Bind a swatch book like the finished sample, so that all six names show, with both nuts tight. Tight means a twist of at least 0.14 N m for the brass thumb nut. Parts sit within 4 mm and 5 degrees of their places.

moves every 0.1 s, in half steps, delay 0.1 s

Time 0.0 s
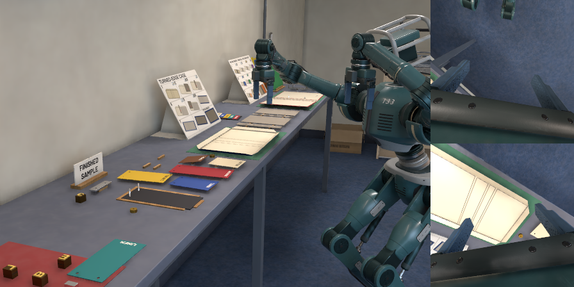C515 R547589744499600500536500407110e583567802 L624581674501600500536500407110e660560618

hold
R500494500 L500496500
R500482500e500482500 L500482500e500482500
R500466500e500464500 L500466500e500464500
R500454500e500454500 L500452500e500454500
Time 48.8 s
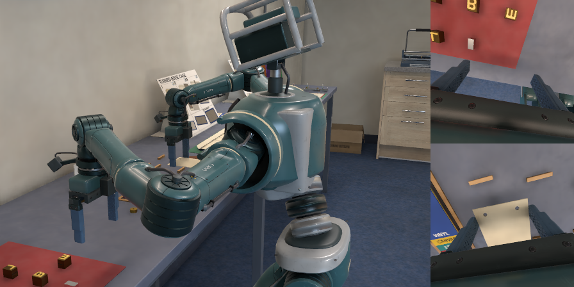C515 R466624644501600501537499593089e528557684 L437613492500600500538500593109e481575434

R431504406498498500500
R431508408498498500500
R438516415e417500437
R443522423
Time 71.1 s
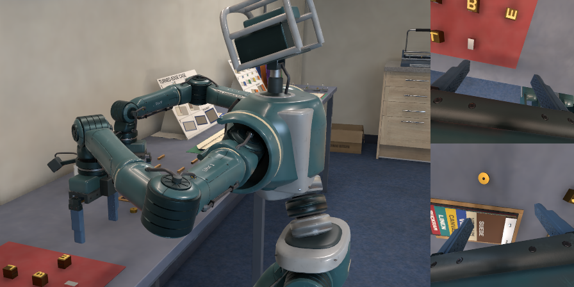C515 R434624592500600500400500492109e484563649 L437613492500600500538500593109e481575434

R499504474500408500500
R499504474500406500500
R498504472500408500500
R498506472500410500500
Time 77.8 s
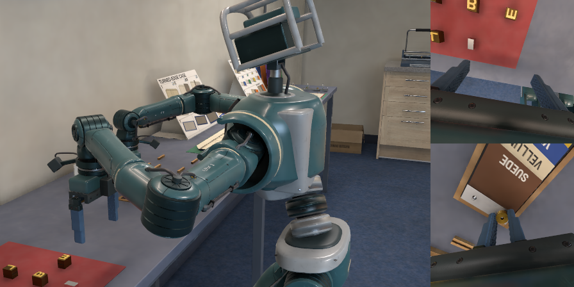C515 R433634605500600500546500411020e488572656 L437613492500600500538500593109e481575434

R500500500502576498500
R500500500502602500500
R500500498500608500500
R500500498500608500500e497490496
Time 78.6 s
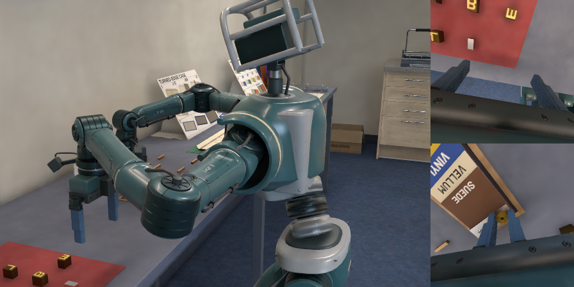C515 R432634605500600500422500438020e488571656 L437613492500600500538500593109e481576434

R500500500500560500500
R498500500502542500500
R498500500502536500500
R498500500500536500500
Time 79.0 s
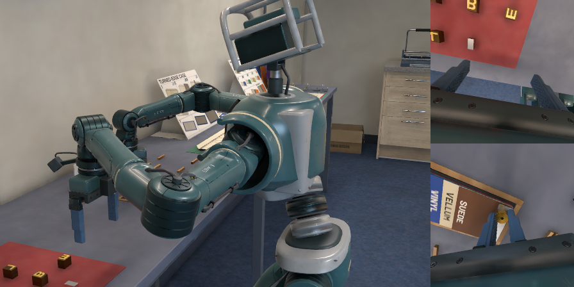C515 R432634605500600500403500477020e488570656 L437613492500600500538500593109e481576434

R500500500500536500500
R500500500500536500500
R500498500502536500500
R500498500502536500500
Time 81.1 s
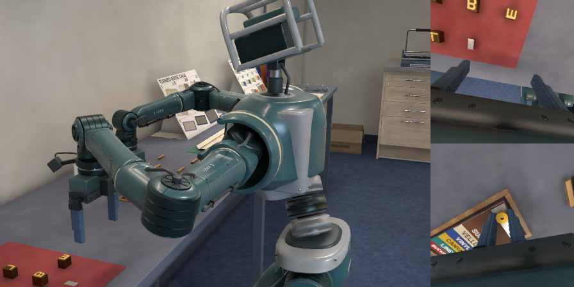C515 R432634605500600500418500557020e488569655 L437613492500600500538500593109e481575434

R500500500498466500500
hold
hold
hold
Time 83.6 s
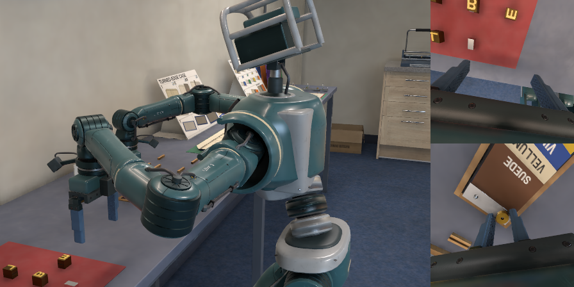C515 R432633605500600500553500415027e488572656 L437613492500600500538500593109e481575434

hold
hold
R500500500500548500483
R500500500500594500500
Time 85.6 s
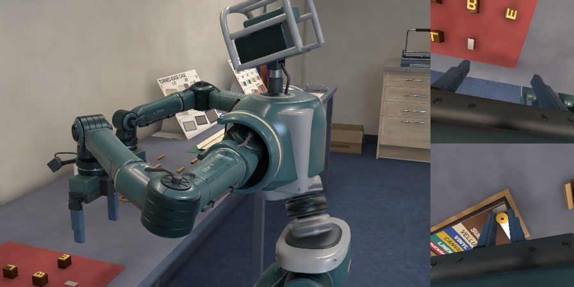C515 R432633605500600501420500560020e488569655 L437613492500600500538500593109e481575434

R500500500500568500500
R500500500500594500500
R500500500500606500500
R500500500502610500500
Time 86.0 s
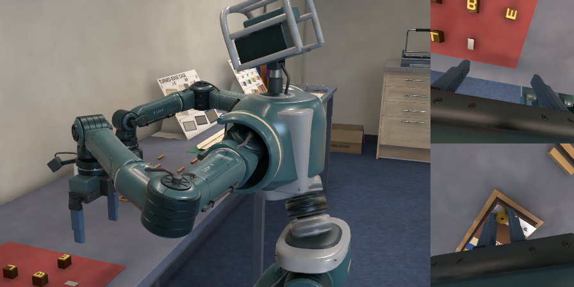C515 R432633605500600500465500593020e488569655 L437613492500600500538500593109e481575434

R500500500502612500500
R500500498502612502500e499484496
R500498498502612502500
R500498498502610500500
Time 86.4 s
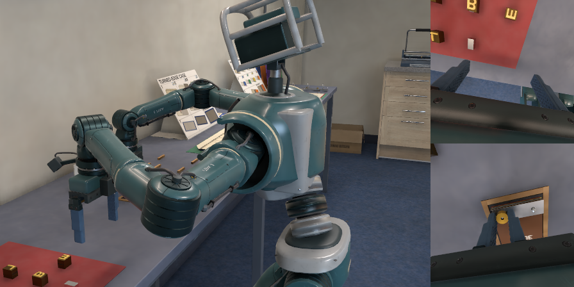C515 R432633605500600500545500589020e488567655 L437613492500600500538500593109e481575434

R500500500500610500500
R500498500500612500500
R500498500502610500500
R500498500502606500500
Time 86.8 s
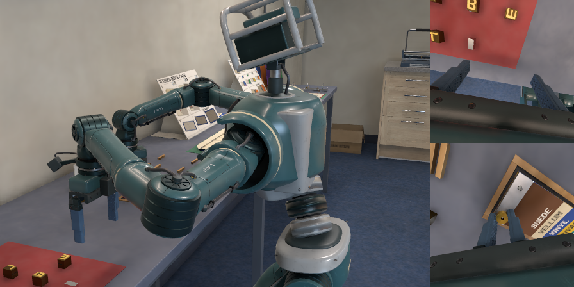C515 R432634605500600500596500527020e488565655 L437613492500600500538500593109e481575434

R500498500502582500500
R500498500500552500500
R500498500500540500500
R500498500500536500500
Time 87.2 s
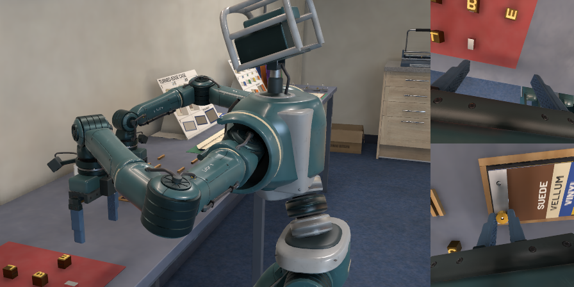C515 R432633605500600500597500474020e487564654 L437613492500600500538500593109e481575434

R500498500500536500500
R500500500500534500500
R500500500500520500500
hold
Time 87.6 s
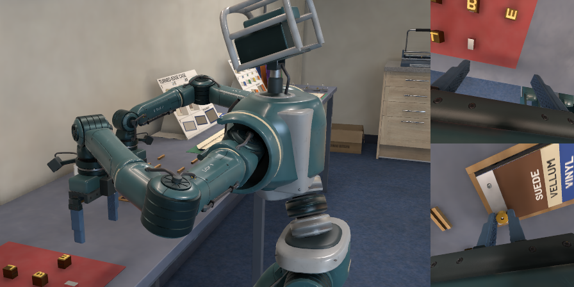C515 R432634605500600500587500450020e488563654 L437613492500600500538500593109e481575434

R500498500500502500500
hold
hold
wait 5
R500498500500450500515
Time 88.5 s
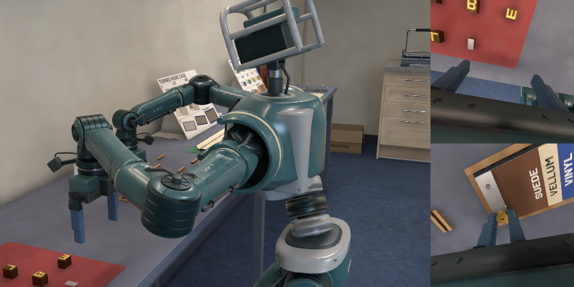C515 R432634605500600500586500449020e488563654 L437613492500600500538500593109e481575434

R500498500500400500507
R500498500500382500500
R502500500500380498500e500502500
R502500500500380498500
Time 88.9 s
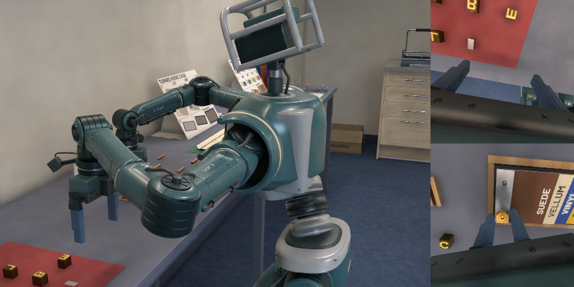C515 R432633605500600500600500504027e488565655 L437613492500600500538500593109e481575434

R500500498500382500500
R500502500498380500500
R500500500498382500500
R500500500500380500500
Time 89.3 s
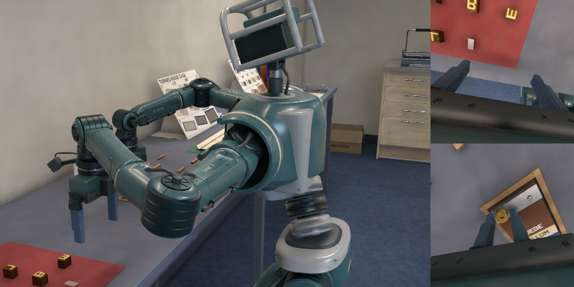C515 R432633605500600500559500581027e488566655 L437613492500600500538500593109e481575434

R500500500500380500500
R500500500500378498500
R500500500498382498500
R500500500498380500500
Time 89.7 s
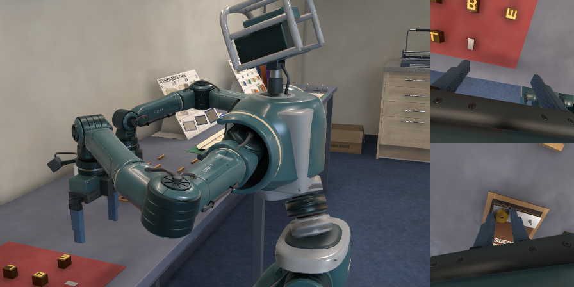C515 R432633605500600500474500597027e488568655 L437613492500600500538500593109e481575434

R500500500498380500500
R500500500500382500500
R500500500500382500500e500500500
R500500500500380500500
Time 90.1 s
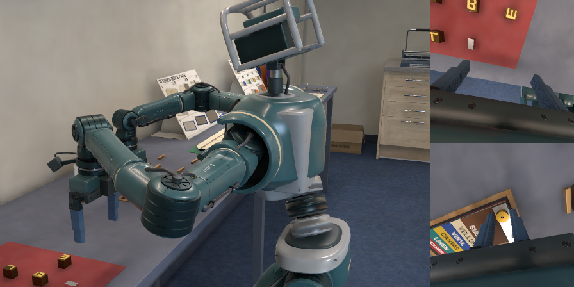C515 R432633605500600500409500541027e488570656 L437613492500600500538500593109e481575434

R500500500498380498500
R500500500498382498500
R500500500500380500500
R500502500500380500500
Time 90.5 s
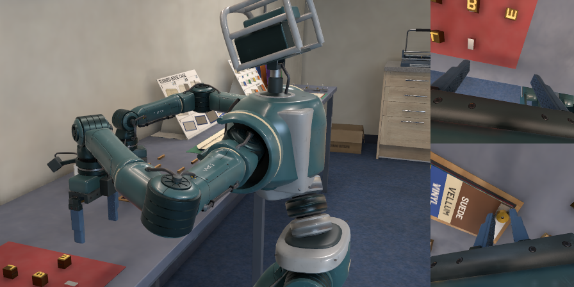C515 R432633605500600500411500455027e488571656 L437613492500600500538500593109e481575434

R500500500500380498500
R500500500498380498500
R500500500498382500500
R500500500500380500500e502496502
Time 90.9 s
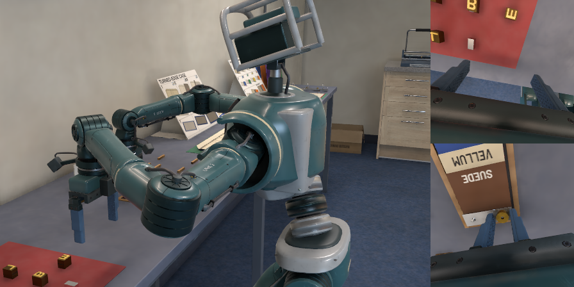C515 R432633605500600500479500402027e488572656 L437613492500600500538500593109e481575434

R500500500500388500500
R500500500500428500500
hold
R500500500500496500500
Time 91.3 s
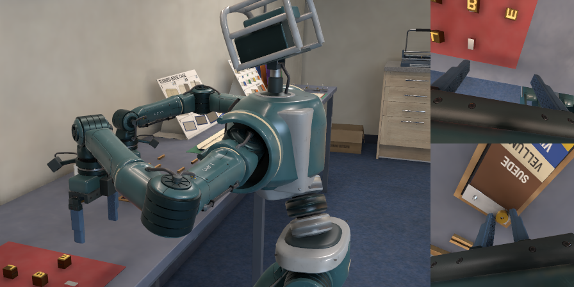C515 R432633605500600500551500414027e488572656 L437613492500600500538500593109e481575434

hold
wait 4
R500502500
hold
hold
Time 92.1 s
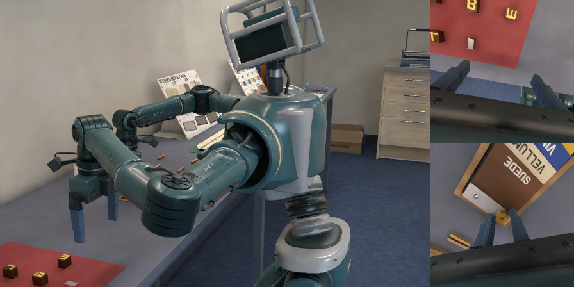C515 R432633605500600500552500415027e488572656 L437613492500600500538500593109e481575434

hold
R500500500500546500483
R500500500500592500500
R498500500500610500500
R500500500502612500500
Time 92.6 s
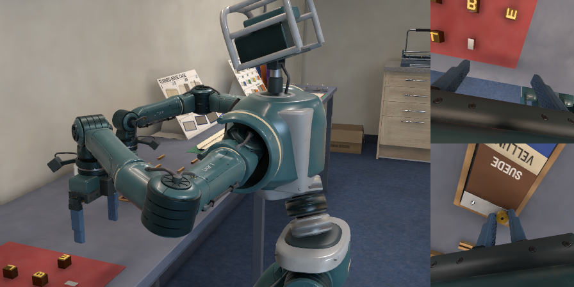C515 R432633605500600500522500402021e488572656 L437613492500600500538500593109e481575434

R500500500502610500500
R500500500502612500500e500488498
R500500502500610502500
R500500502502612502500
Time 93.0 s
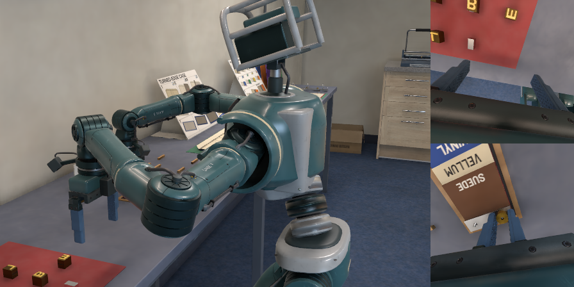C515 R432633605500600500443500418020e488571655 L437613492500600500538500593109e481575434

R500498502502610500500
R500498500502612500500
R500498500502612500500
R500498500500606500500
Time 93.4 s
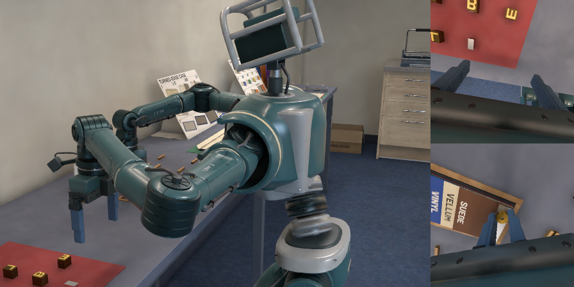C515 R432633605500600500401500486020e488570656 L437613492500600500538500593109e481575434

R500498500500580500500
R500498500500554500500
R500500498500540500500
R500500498500536500500
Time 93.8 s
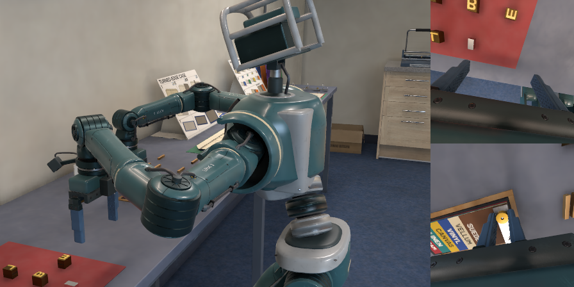C515 R432633605500600500411500545020e488570656 L437613492500600500538500593109e481575434

R500498500502536500500
R500498500502536500500
R500498500500536502500
R500500500500536502500
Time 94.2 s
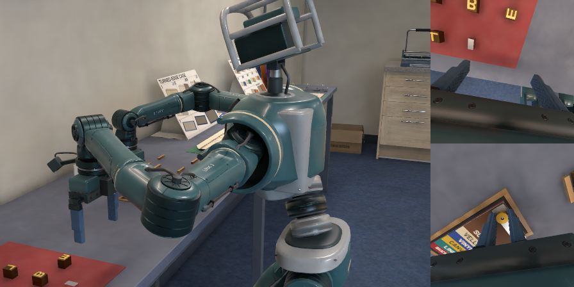C515 R432633605500600500427500568020e487570655 L437613492500600500538500593109e481575434

R500500500500536500500
R500500500500536500500
R500498500502536500500e502490500
R500498500502542500500
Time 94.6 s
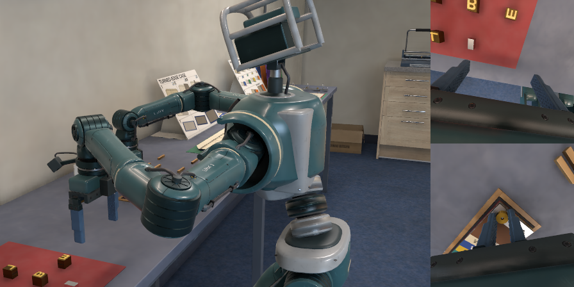C515 R432633605500600500448500585020e488570655 L437613492500600500538500593109e481575434

R500498500502568500500
R500500500500590500500
R500500500500576500500
R500498500502552500500
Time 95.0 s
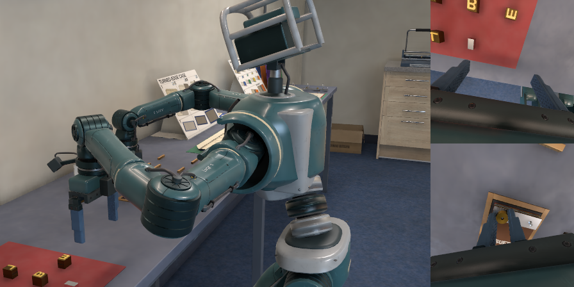C515 R432633605500600500494500600020e488568655 L437613492500600500538500593109e481575434

R500498500502540500500
R500498500500536500500
R500498500500536500500
R500498500502542500500
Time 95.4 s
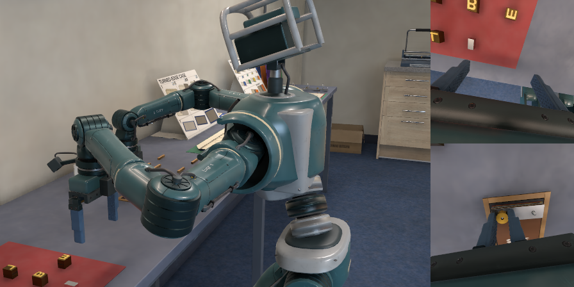C515 R432633605500600500528500596020e488568655 L437613492500600500538500593109e481575434

R500500500502568500500
R500500500502594500500e499486496
R500498500502608502500
R500498500502612500500
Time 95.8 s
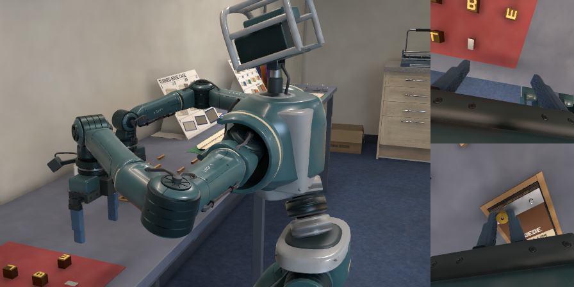C515 R432633605500600500570500572020e488567655 L437613492500600500538500593109e481575434

R500498498500612500500
R500498500500606500500
R500498500500578500500
R500498500500552500500
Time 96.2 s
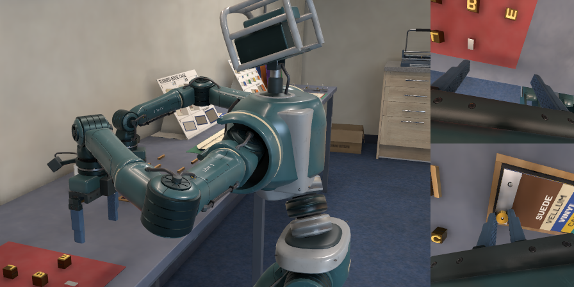C515 R432633605500600500600500499020e488565654 L437613492500600500538500593109e481575434

R500498500500540500500
R500498500500538500500
R500498500500538498500
R500498500500534498500
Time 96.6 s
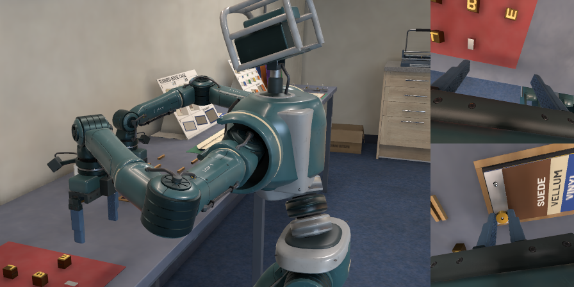C515 R432634605499600500594501465020e488564654 L437613492500600500538500593109e481575434

R500498498500520500500
hold
hold
R500498500500452500515
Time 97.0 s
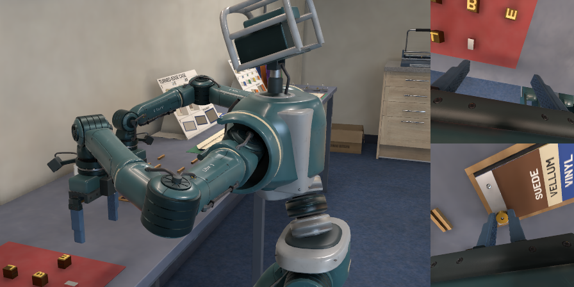C515 R432633605500600500587500450020e488564654 L437613492500600500538500593109e481575434

R500498500500402500507
R500500500500382500500
R500502500500380498500
R500502500500378498500
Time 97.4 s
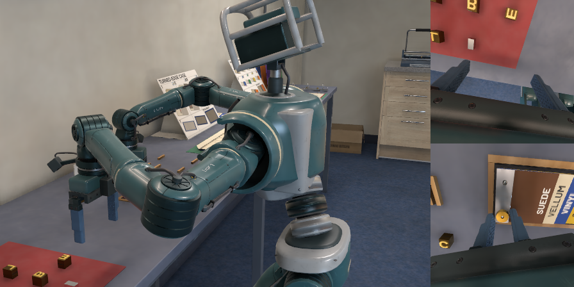C515 R432633605500600500600500504027e487565654 L437613492500600500538500593109e481575434

R500500500498382500500e503502504
R502500500498382500500
R502500500500382500500
R500500500500382500500
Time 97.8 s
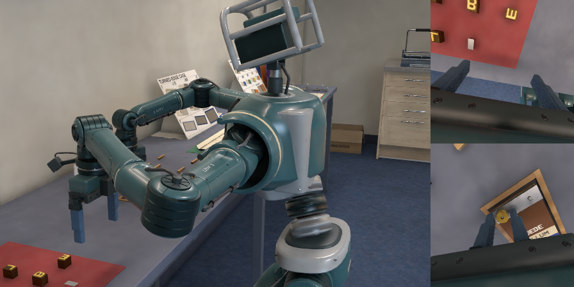C515 R432633605500600500559500581027e488566655 L437613492500600500538500593109e481575434

R498500500498380500500
R500500500498382498500
R500500500500382500500
R500500500500380500500
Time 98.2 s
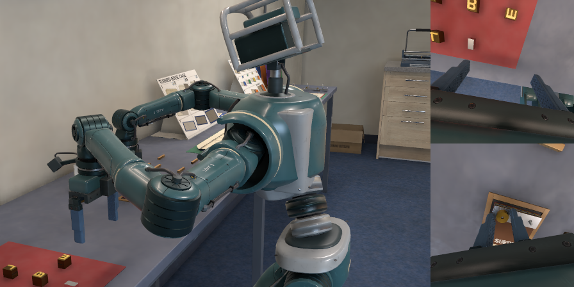C515 R432633605500600500475500597027e488569655 L437613492500600500538500593109e481575434

R500500500500380500500
R500500500498380498500
R500500500498380498500
R500500500498382500500e498500498
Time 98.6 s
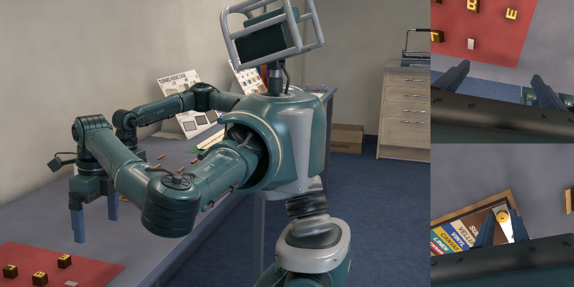C515 R432633605500600500409500541027e487570655 L437613492500600500538500593109e481575434

R500500500500382500500
R500500500500380500500
R500500500498380498500
R500500502498380498500
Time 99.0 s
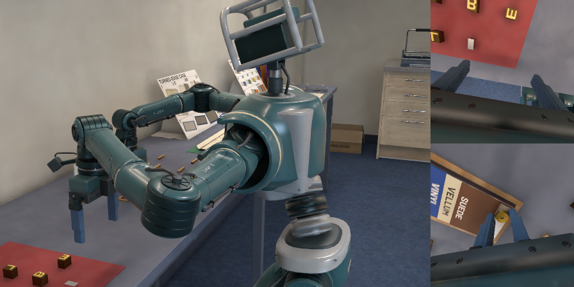C515 R432633604500600500411500455027e487571655 L437613492500600500538500593109e481575434

R500500502500382500500
R500500500500380500500
R500500498498380500500
R500500500498382500500
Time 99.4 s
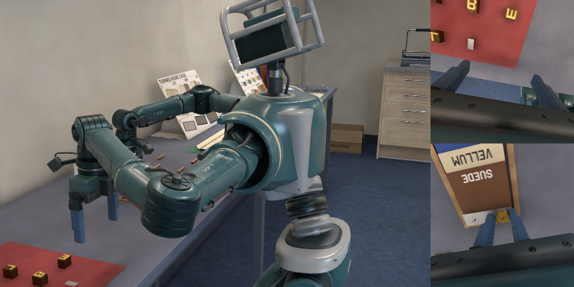C515 R432633605500600500479500402027e488572656 L437613492500600500538500593109e481575434

R500500500500390500500
R500500500500430500500
hold
hold
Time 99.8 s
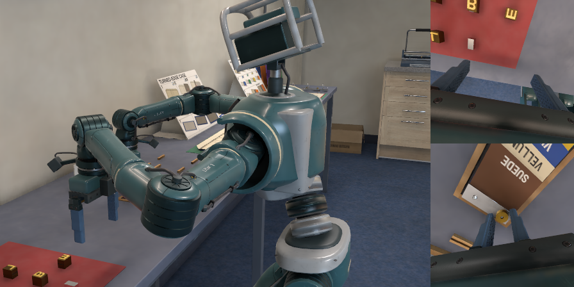C515 R432633605500600500551500414027e488573656 L437613492500600500538500593109e481575434

hold
R500500500502546500483e497494496
R500500500502592500500
R500500500500610500500
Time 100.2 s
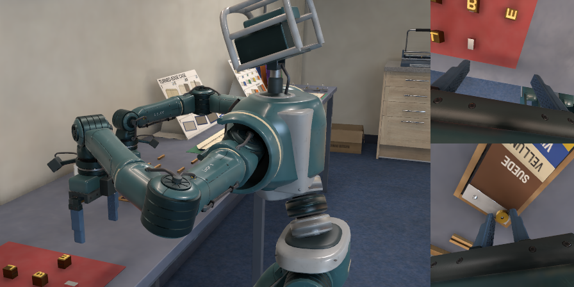C515 R432633605500600500540500409026e488573656 L437613492500600500538500593109e481575434

R500500500500610500500
R500500500500610500500e502492502
R500500500500610500500
R500500500502610500500
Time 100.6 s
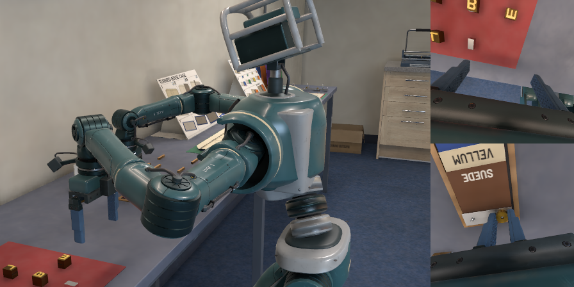C515 R432633605500600500461500408020e488572656 L437613492500600500538500593109e481575434

R500500500502612500500
R500500500502612502500
R500500500502610502500
R500500500502612500500
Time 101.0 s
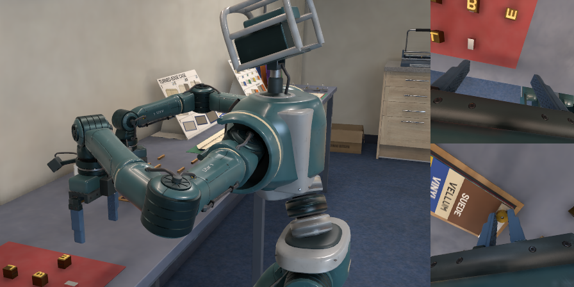C515 R432633605500600500406500466020e488571656 L437613492500600500538500593109e481575434

R500500500500610500500e497490496
R500500500500610500500
R500500500500606500500
R500500500502580500500
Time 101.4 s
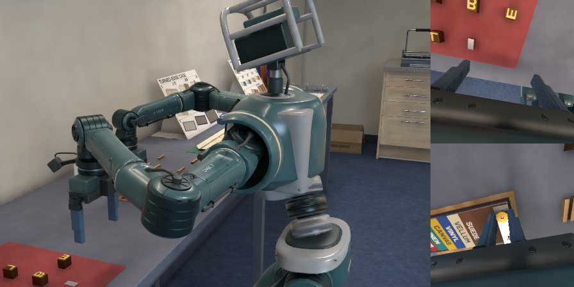C515 R432633605500600500411500546020e488570655 L437613492500600500538500593109e481575434

R500500500502552500500
R500500500500540500500
R500500500500536502500
R500500500500536502500
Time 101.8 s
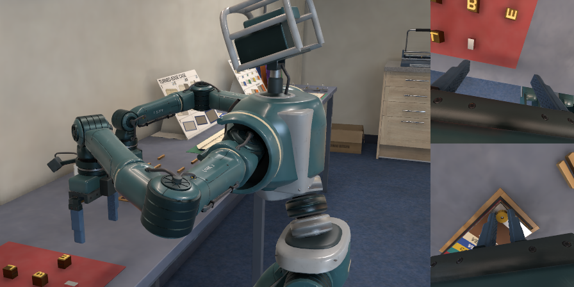C515 R432633605501600500442500582020e487569655 L437613492500600500538500593109e481575434

R500500500500536500500
R500500500502536500500
R500500500502536500500
R500500500500536500500
